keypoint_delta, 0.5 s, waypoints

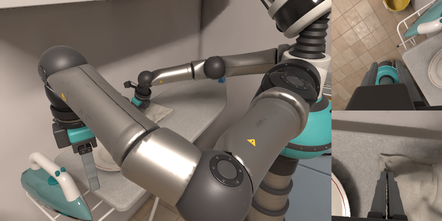R -153 536 865, -30 93 21, 58 0 81, 2. L -159 336 323, -1 100 0, -47 0 88, 36. Camera 1435, -1 50 87, 100 3 0

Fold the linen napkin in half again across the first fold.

R490504501480490510486490517
